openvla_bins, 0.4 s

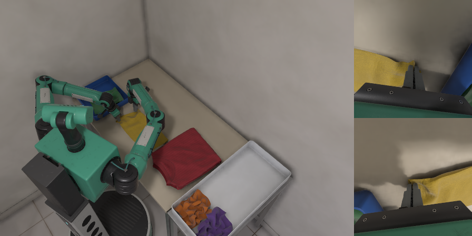R -281 -57 1977, -6 75 66, 64 53 -56, 2. L -387 9 1931, 20 58 79, -63 -54 55, 2. Base. Camera 1543, 0 -61 -79

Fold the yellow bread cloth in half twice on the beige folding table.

126 125 128 137 123 130 12 126 125 127 136 123 131 9 128 128 128
